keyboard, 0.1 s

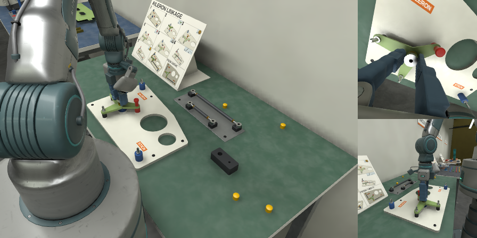R -217 630 875, 0 100 1, 73 0 -68, 28. Base. Camera 684, 0 64 77, 100 1 0

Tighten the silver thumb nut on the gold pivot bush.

> a3 s2 e13 x28
